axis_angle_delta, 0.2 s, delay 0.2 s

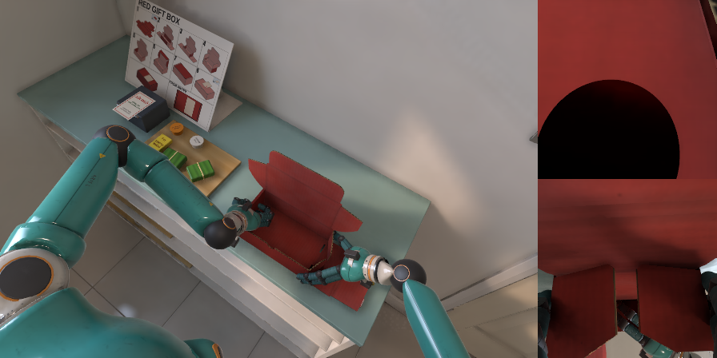R 512 -74 853, -5 78 -63, -100 -6 0, 126, tips 0 -76 145, 12 75 146, -12 78 145. L 534 138 842, 75 9 -66, -12 99 0, 5, tips 0 16 129, 12 -5 125, -12 -6 125. Base. Camera 158 -110 1645, 49 29 -82, 59 -80 7

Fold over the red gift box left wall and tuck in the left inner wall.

right position: 0.2 -0.1 -0.2; rotation: -0.48 0.48 0.74 0.4; gripper: 12.1; thumb: 0.0 0.3 0.1; index: 0.0 -0.4 0.2; middle: 0.0 -0.3 0.2
left position: 0.1 0.0 -1.1; rotation: -0.24 -0.84 -0.49 5.3; gripper: 0.0; thumb: 0.0 -0.9 -0.5; index: 0.0 -0.3 0.3; middle: 0.0 -0.3 0.3
base: 0.0 0.0 0.0
